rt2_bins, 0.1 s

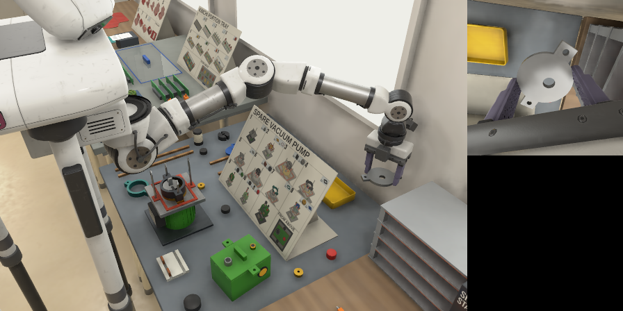R 880 -190 202, 0 0 -100, 42 -91 0, 73. Base. Camera 157 -846 953, 31 74 -60, 91 -41 -3

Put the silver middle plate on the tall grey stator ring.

0 128 127 145 128 128 128 109 128 128 128
